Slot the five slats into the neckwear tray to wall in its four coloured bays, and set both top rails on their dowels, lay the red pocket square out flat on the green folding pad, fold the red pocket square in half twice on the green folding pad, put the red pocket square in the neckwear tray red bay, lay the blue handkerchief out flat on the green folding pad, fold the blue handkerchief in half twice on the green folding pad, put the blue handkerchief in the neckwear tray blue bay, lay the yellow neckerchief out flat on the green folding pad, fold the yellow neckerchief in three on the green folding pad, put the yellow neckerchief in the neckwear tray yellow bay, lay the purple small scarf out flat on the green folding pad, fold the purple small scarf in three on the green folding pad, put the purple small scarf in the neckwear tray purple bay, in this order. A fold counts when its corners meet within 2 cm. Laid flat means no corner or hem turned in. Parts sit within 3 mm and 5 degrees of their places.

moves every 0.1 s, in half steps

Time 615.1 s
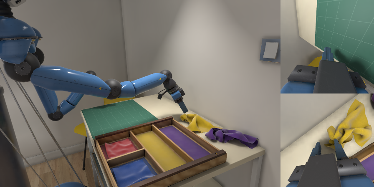C518 R557613504547588499497500400046e461563464 L448610570559576525430565470000e358614526

R499502501
hold
R500500500
hold
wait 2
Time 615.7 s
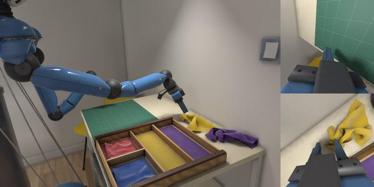C518 R557613504547588499497500400046e461563464 L448610570559576525430564470000e358614526

R499504501
R499508501
R497512500
R496514499499500499500
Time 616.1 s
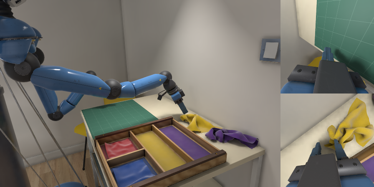C518 R556615505547588499497500400046e461563464 L448610570559576525430564470000e358614526

R494516500
R497516500
R500516500
R501516501
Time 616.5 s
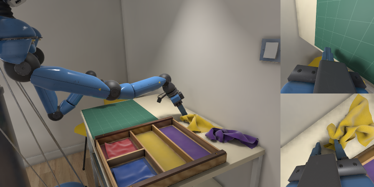C518 R556619505547588498497500400046e460564464 L448610570559576525430564470000e358614526

R500514500
R500510500
R501508499
R501504499
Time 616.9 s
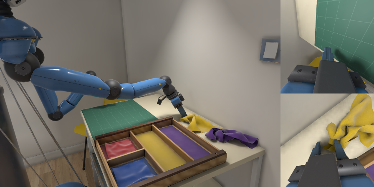C518 R556621505547588498498499400046e460563464 L448610570559576525430564470000e358614526

R500502500
hold
R500500500
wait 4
R500500500
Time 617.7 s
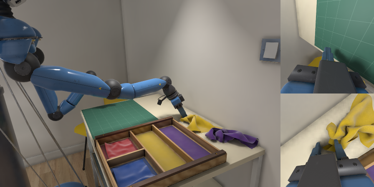C518 R556622505547588498497500400046e460563464 L448610570559576525430564470000e358614526

R500502500
R500504500
R500506500
R500506500
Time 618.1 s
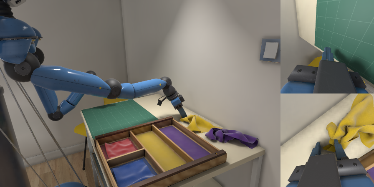C518 R556623505547588498497500400046e461563464 L448610570559576525430564470000e358614526

R499506499
R500504500
R500506500
hold
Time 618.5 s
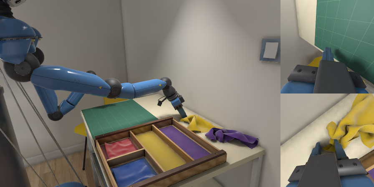C518 R556623505548588498497500400046e461562464 L448610570559576525430565470000e358614526

R499506499 L500500500
L500500500
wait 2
R499506499501500501495
R500508500
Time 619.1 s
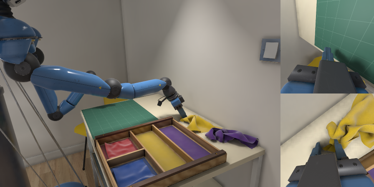C518 R556623505548588498497500400046e461562464 L447610570559576525430565470000e357614526

hold
R499508499499500501505
hold
hold
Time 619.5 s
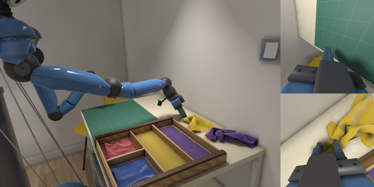C518 R556624505547588498497499400041e461561465 L447610570559576525430565470000e357614526

hold
R500506500
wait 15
R499508501
hold
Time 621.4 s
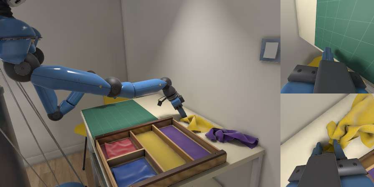C518 R556624505547588498497499400042e461561465 L447610570559576525430565470000e357614526

R499506499501500501497
R499506499501500501494
R500508500
hold
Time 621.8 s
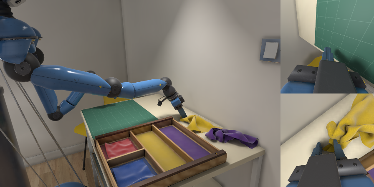C518 R556624505547588498497499400040e461561465 L447610570559576525430565470000e357614526

hold
R500506500
hold
R500506500500500500495
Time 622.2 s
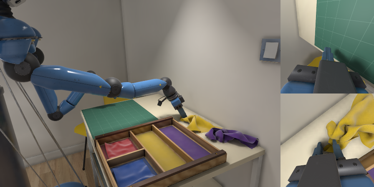C518 R556624505547588498497499400031e461561465 L448610570559576525430565470000e357614526

hold
hold
R499508501
R499508501501500501494
hold
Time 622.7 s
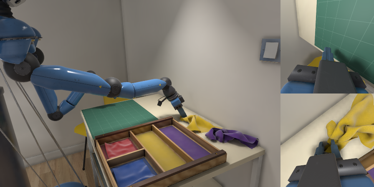C518 R556624505547588498497499400026e461561465 L447609570559576525430565470000e357614526

R500506500
hold
R500506500501500501495
hold
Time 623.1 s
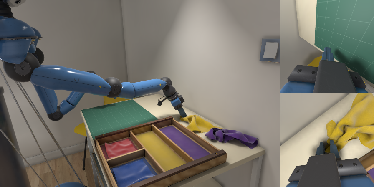C518 R556624505547588498497499400021e461561465 L447610570559576525430565470000e357614526

hold
hold
R499508501500500500494
hold
R497506500
